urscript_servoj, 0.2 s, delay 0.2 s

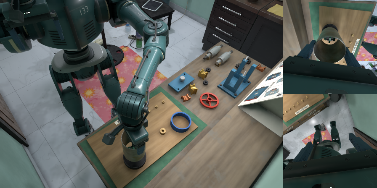R joints 136 37 -82 119 -40 101 -91, 246 -109 420, 0 0 -100, 0 -100 0, 110. L joints 96 7 -95 51 97 -90 -42, 590 53 198, 0 0 -100, -100 -8 0, 83. Torso joints 436. Base. Camera 842 -41 808, -54 26 -80, 43 90 1
servoj([2.3726, 0.6501, -1.4370, 2.0720, -0.6969, 1.7561, -1.5869]) # right
rq_move(0) # right
servoj([1.6773, 0.1193, -1.6568, 0.8870, 1.6983, -1.5787, -0.7284]) # left
rq_move(64) # left
set_torso([0.436])
set_base([0.000, 0.000, 0.0000])

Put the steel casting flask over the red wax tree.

servoj([2.3735, 0.6507, -1.4363, 2.0738, -0.6960, 1.7555, -1.5856]) # right
servoj([1.5895, 0.1262, -1.6689, 0.9018, 1.6447, -1.5050, -0.7192]) # left
rq_move(77) # left
set_base([0.000, 0.000, 0.0001])
